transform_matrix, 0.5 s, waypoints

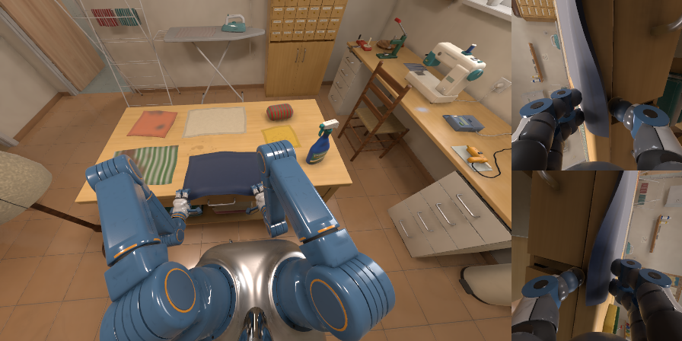R 429 -42 853, 89 28 -36, 34 11 93, 30, tips 0 -27 116, 15 26 118, -15 26 118. L 429 304 854, 93 0 -36, -36 0 -93, 29, tips 0 25 116, 15 -27 117, -15 -27 117. Camera 51 -5 1613, 56 -4 -83, -7 -100 0
right matrix: -0.296 0.342 0.892 0.429 0.955 0.108 0.275 -0.042 -0.003 0.934 -0.358 0.853; gripper: 0.030; thumb: 0.000 -0.027 0.116; index: 0.015 0.026 0.118; middle: -0.015 0.026 0.118
left matrix: 0.003 -0.363 0.932 0.429 -1.000 -0.002 0.003 0.304 0.001 -0.932 -0.363 0.854; gripper: 0.029; thumb: 0.000 0.025 0.116; index: 0.015 -0.027 0.117; middle: -0.015 -0.027 0.117

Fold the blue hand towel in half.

right matrix: -0.296 0.343 0.891 0.429 0.955 0.109 0.275 -0.042 -0.003 0.933 -0.360 0.853; gripper: 0.009; thumb: 0.000 -0.020 0.116; index: 0.015 0.019 0.117; middle: -0.015 0.019 0.117
left matrix: 0.003 -0.363 0.932 0.429 -1.000 -0.002 0.003 0.304 0.001 -0.932 -0.363 0.853; gripper: 0.009; thumb: 0.000 0.021 0.116; index: 0.015 -0.020 0.117; middle: -0.015 -0.017 0.117
